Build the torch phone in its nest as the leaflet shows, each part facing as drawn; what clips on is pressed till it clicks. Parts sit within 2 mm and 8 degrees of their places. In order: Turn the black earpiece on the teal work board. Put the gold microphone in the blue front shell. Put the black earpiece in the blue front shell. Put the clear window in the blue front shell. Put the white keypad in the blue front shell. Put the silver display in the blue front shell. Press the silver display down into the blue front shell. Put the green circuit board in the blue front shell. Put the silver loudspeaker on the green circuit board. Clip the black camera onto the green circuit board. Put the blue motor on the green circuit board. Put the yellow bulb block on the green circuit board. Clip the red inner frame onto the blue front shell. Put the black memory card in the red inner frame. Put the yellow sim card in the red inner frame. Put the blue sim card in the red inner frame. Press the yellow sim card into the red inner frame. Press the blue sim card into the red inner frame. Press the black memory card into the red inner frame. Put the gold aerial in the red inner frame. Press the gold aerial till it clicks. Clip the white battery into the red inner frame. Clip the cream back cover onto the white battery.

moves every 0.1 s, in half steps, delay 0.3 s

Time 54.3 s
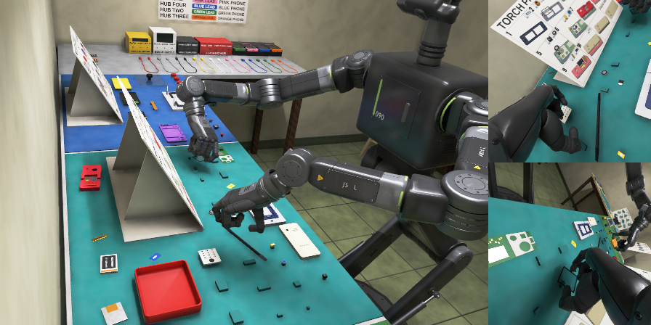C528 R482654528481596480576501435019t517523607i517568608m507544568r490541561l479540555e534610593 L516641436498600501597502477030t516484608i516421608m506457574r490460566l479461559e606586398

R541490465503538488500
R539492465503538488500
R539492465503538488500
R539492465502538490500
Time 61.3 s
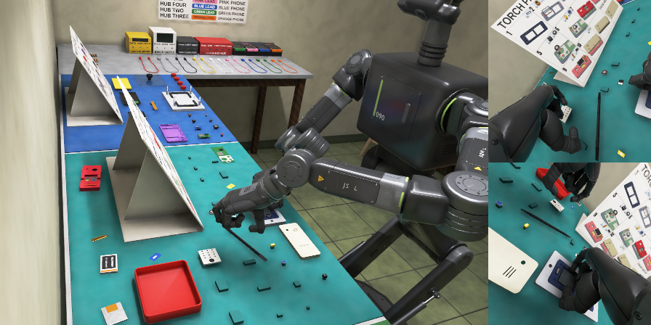C528 R527660479493599509408497461019t517523607i517568608m507544568r490541561l479540555e557639557 L516641436498600501597502477030t516484608i516421608m506457574r490460566l479461559e606586398

Rt498495501i499505500
Rt498495501i499505500
Rt498496501i499506500
R501496503t500494502i499508500m500500503r500500502l500500502
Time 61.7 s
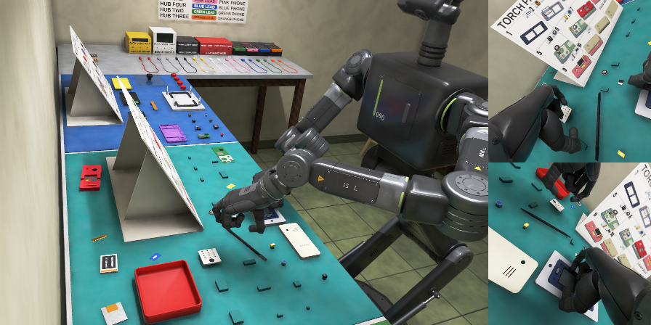C528 R527660479493599509408497461022t516520606i517570608m507544568r490541561l479540555e557639557 L516641436498600501597502477030t516484608i516421608m506457574r490460566l479461559e606586398

R501492503t501495501m500499504
R502482501i500503500m500499505e491492496
R500472504t501499500i500498500r500500502l500500502
R494464519t501503499
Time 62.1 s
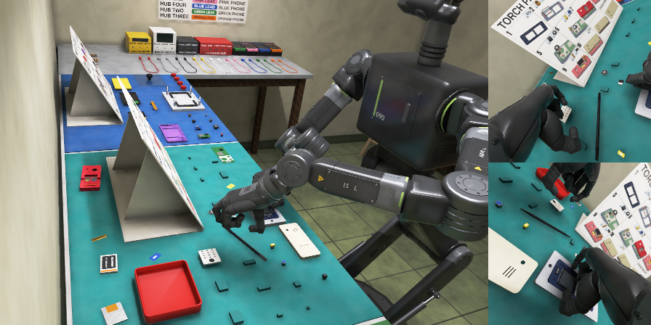C528 R527660479493599509408497461028t514516607i516575608m507544568r490541561l479540555e556639557 L516641436498600501597502477030t516484608i516421608m506457574r490460566l479461559e606586398

R485464535t501504499r499500502
R487474529l500499501
Rm500500501
hold
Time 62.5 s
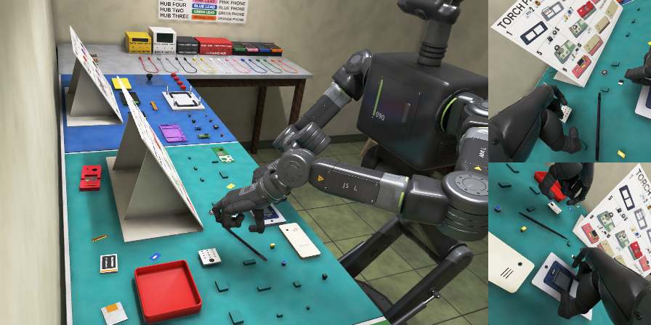C528 R527657479493599509408497460034t516512608i516579608m507543573r491541564l479540558e555638557 L516641436498600501597502477030t516484608i516421608m506457574r490460566l479461559e606586398

Rr500500501
hold
Rt504502501i500503501m500500501
Rt527516503i500518506m499499515r500499507l500500501
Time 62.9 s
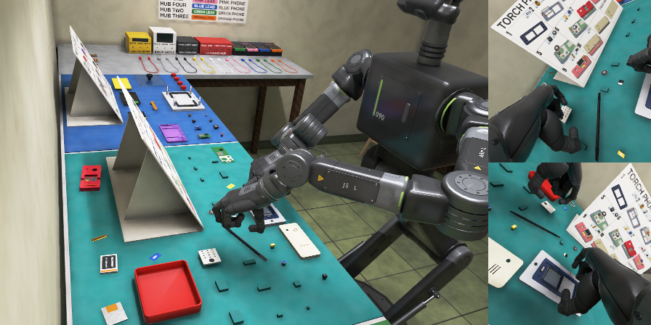C528 R525653484493599509408497461029t516516607i516578608m507543574r490541565l478539559e553637559 L516641436498600501597502477030t516484608i516421608m506457574r490460566l479461559e606586398

Rt546536496i502540505m497529545r499507532l500500516
Rt548555483i505556492m497581544r495547553l493522541
Rt526564469i509543487m499603516r493592534l483564537
Rt497556468i508521489m501580488r494593503l482578513
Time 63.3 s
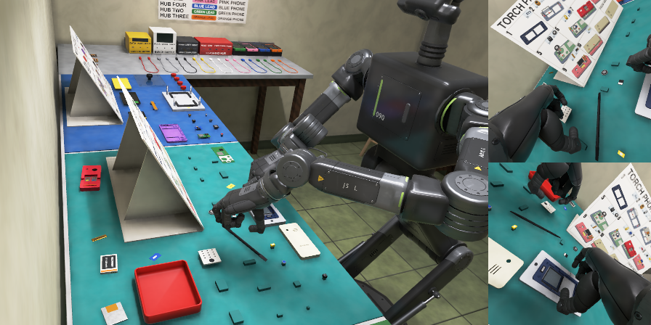C528 R525653483493599509408497461029t519517608i516579609m507543575r490540566l478539559e553637559 L516641436498600501597502477030t516484608i516421608m506457574r490460566l479461559e606586398

Rt486536477i506509492r497558482l486562487
Rt489515490i502501499m500507494l495526485
Rt496497503i495480516m499479512r500495503
Rt494479513i491446528m499428513r502457517l501484510
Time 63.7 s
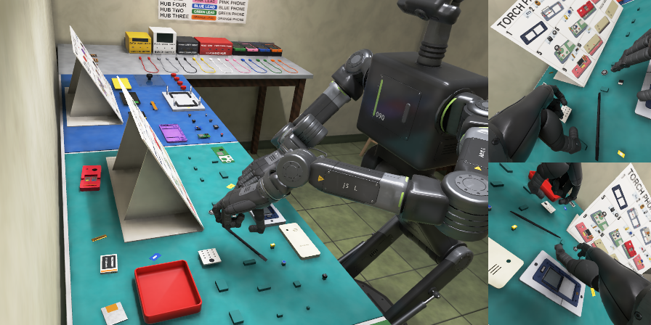C528 R525653483493599509408497461037t571587584i523638603m504640615r483621616l464593604e553637559 L516641436498600501597502477030t516484608i516421608m506457574r490460566l479461559e606586398

Rt483464514i492419522m501406484r506414499l510442512
Rt470455504i497428508m502422457r507413462l517422483
Rt471462495m503464457r505445451l515439461
Rt480476495i502482496l510475460
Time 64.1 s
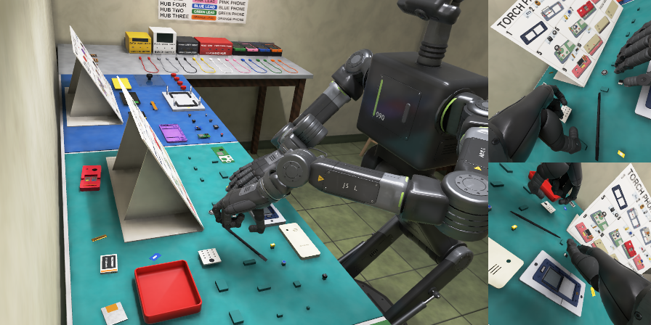C528 R525653483493599509408497461019t559599577i523630610m504635616r483634607l459619589e553637559 L516641436498600501597502477030t516484608i516421608m506457574r490460566l479461559e606586398

Rt489488496i500496499m501498493l504497481
Rt495497497m500499495r500500494l501500494
R504498502t497498498r500500495
R509502504498500499500i500498499
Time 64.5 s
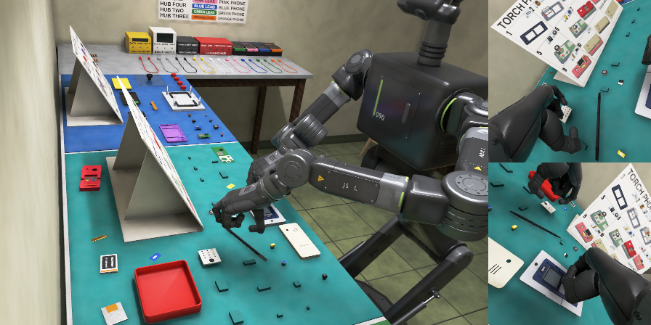C528 R525653483493599509408497461000t530552584i517551626m506544581r490540576l476539571e553637559 L516641436498600501597502477030t516484608i516421608m506457574r490460566l479461559e606586398

R515504505496500498500t499499499r500500498
R515506505496500498500i500499500
R516506503496500498500i500499500
R516506503495500496500
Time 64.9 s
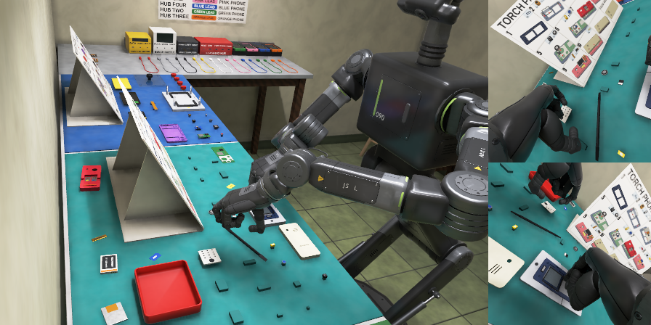C528 R526653483494599509408497461000t521545581i517549625m506543575r490540567l477539560e554637559 L516641436498600501597502477030t516484608i516421608m506457574r490460566l479461559e606586398

R514504504i500499500
Ri500501500
hold
hold
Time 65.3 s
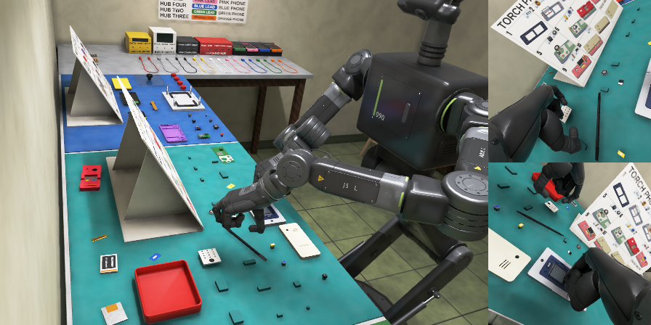C528 R529655483495600506408498461000t521544580i517547624m506543575r490540566l478539560e556639561 L516641436498600501597502477030t516484608i516421608m506457574r490460566l479461559e606586398

Ri500502501
Ri500502501
R501500503
hold
hold
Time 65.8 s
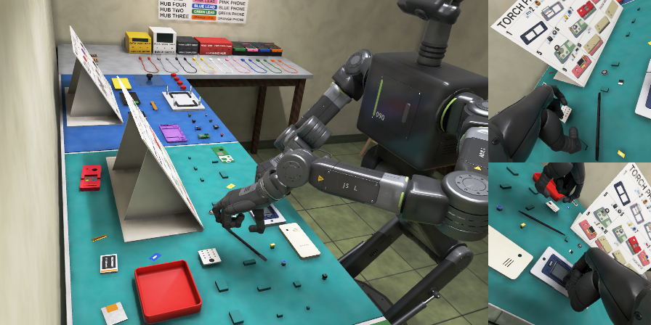C528 R530655483496600505408498461000t521544580i518546624m506543575r490540566l478539560e556640561 L516641436498600501597502477030t516484608i516421608m506457574r490460566l479461559e606586398

R502500501
hold
hold
R501498503
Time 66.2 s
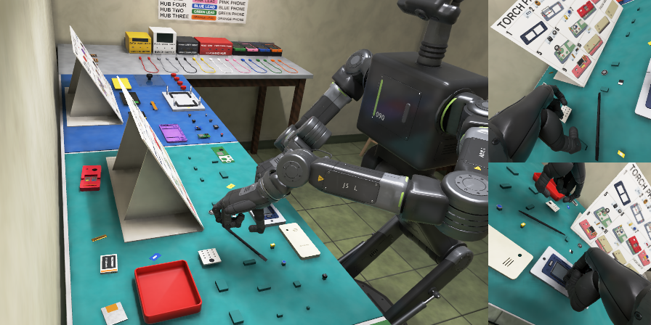C528 R530655484496600505408498461000t521544580i518548624m506543575r490540566l478539560e556640561 L516641436498600501597502477030t516484608i516421608m506457574r490460566l479461559e606586398

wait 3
R500500500
hold
R498500499
hold
R498500499i499501500
hold
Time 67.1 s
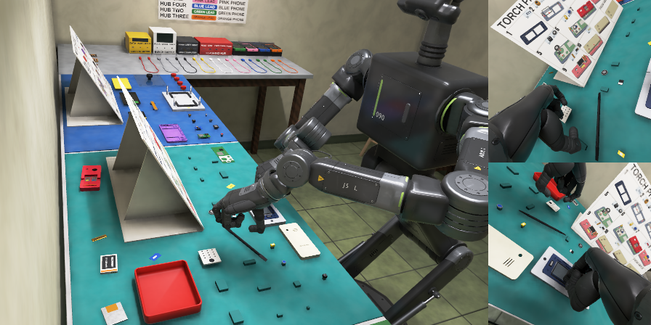C528 R530656483496600505408498461000t521544580i518547624m506543575r490540566l478539560e556640561 L516641436498600501597502477030t516484608i516421608m506457574r490460566l479461559e606586398

R500500500
R500498500
R500498500
R500498500
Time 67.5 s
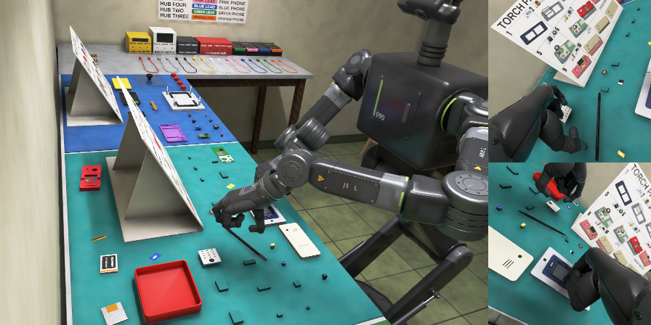C528 R530656483496600505408498461000t521544580i517546624m506543575r490540566l478539560e556640561 L516641436498600501597502477030t516484608i516421608m506457574r490460566l479461559e606586398

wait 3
R499500502i499503501
R500500500500498500500
Ri500502501
R500502500500496500500i499503501
hold
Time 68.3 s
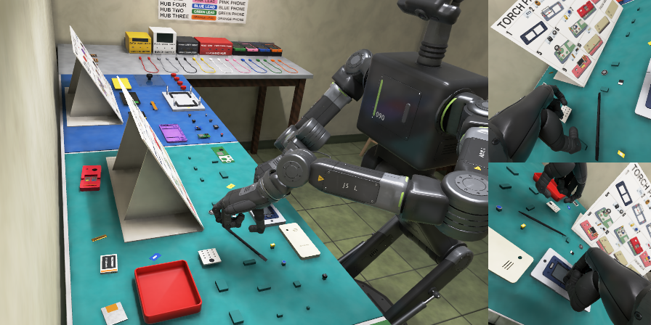C528 R529656482496600505408498461000t521544580i518546624m506543575r490540566l478539560e556640560 L516641436498600501597502477030t516484608i516421608m506457574r490460566l479461559e606586398

R499500502
R499498502500498500500
hold
R497500501
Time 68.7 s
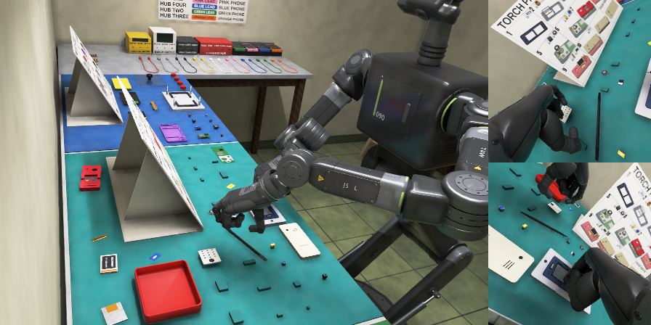C528 R529656482496600505409498459000t521544580i517547624m506543575r490540566l478539560e556639560 L516641436498600501597502477030t516484608i516421608m506457574r490460566l479461559e606586398

R499500502
hold
R501498503i500502501
hold
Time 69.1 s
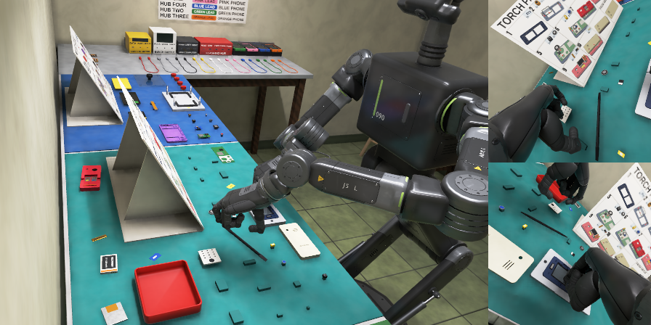C528 R529656482496600505409498458000t521544580i517548624m506543575r490540566l478539560e556639561 L516641436498600501597502477030t516484608i516421608m506457574r490460566l479461559e606586398

hold
hold
hold
hold
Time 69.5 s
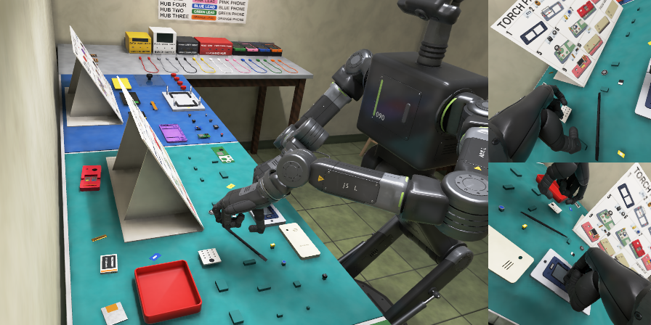C528 R529656482496600505409498458000t521544580i517548625m506543575r490540566l478539560e556639561 L516641436498600501597502477030t516484608i516421608m506457574r490460566l479461559e606586398

R501486503
R499476506
R490470524498492499500i499500500
R478474545497484497500
R471476557495480496500
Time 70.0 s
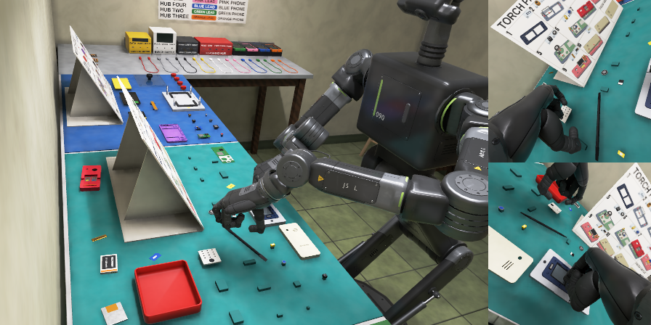C528 R529655482496600505409498458000t521544580i517548625m506543575r490540566l478539560e556639560 L516641436498600501597502477030t516484608i516421608m506457574r490460566l479461559e606586398

R470476559495478496500
R470476559495478496500
R472476555497480497500
R484484537499488497500
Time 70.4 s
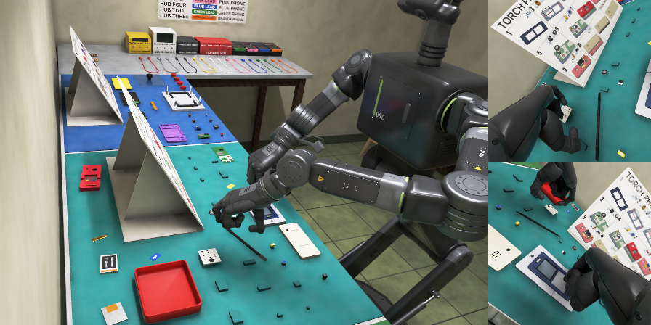C528 R524650490497600503414499448000t521544580i517548625m506543575r490540566l478539560e553638568 L516641436498600501597502477030t516484608i516421608m506457574r490460566l479461559e606586398

hold
hold
hold
hold
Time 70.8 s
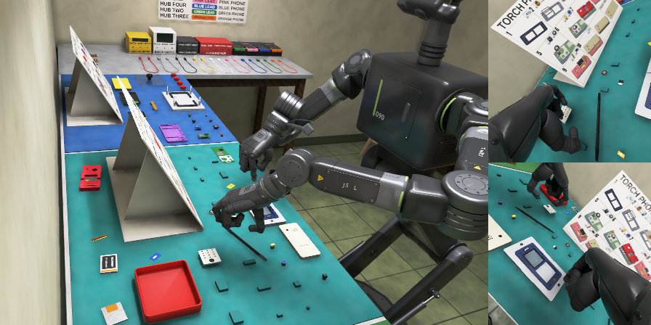C528 R520646498499600501421500439000t521544580i517548625m506543575r490540566l478539560e551635579 L516641436498600501597502477030t516484608i516421608m506457574r490460566l479461559e606586398

hold
R500500500
hold
hold
hold
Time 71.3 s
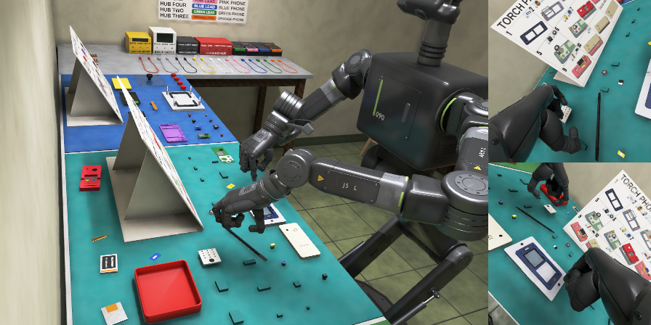C528 R520646498499600501421500439000t521544580i517548625m506543575r490540566l478539560e551635579 L516641436498600501597502477030t516484608i516421608m506457574r490460566l479461559e606586398

R502492531500494500500 L493502497500490500500i500502500
R500488561500488500500 L484508491500480500500t500498500i500503499m500500498r500500498l500500498
R496486579498486499500 L481512489498476499500t499500500i500501500m499500500r499500500l501500500
R496486579498486499500e509478589 L481512489497476501500t500500499r500500501l500500501
R499486578500486500500 L480512487499476502500m500500501l500500501
